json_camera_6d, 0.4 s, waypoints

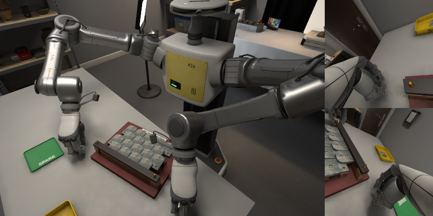R -311 151 710, 4 77 64, -3 64 -77, 19, tips 15 32 134, 26 67 136, 6 67 135, -11 46 62. L 47 275 540, 4 77 64, 3 -64 77, 18, tips 16 -34 134, 26 -69 135, 6 -68 135, -11 -46 61. Base. Camera 589, -4 -77 -64
{"right": {"position": [-0.311, 0.151, 0.710], "rotation": [0.999, -0.008, -0.048, -0.032, 0.639, -0.769], "gripper": 0.019, "thumb": [0.015, 0.032, 0.134], "index": [0.026, 0.067, 0.136], "middle": [0.006, 0.067, 0.135], "ring": [-0.011, 0.046, 0.062]}, "left": {"position": [0.047, 0.275, 0.540], "rotation": [-0.999, 0.010, 0.048, 0.030, -0.639, 0.769], "gripper": 0.018, "thumb": [0.016, -0.034, 0.134], "index": [0.026, -0.069, 0.135], "middle": [0.006, -0.068, 0.135], "ring": [-0.011, -0.046, 0.061]}, "base": [0.000, 0.000, 0.000]}

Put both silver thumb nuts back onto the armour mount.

{"right": {"position": [-0.304, 0.100, 0.667], "rotation": [0.999, -0.008, -0.048, -0.032, 0.639, -0.769], "gripper": 0.003, "thumb": [0.015, 0.039, 0.133], "index": [0.026, 0.063, 0.135], "middle": [0.006, 0.063, 0.134], "ring": [-0.011, 0.046, 0.062]}, "left": {"position": [0.039, 0.222, 0.503], "rotation": [-0.999, 0.010, 0.048, 0.030, -0.638, 0.769], "gripper": 0.003, "thumb": [0.015, -0.042, 0.132], "index": [0.025, -0.065, 0.134], "middle": [0.006, -0.065, 0.133], "ring": [-0.011, -0.046, 0.060]}, "base": [0.000, 0.000, 0.000]}
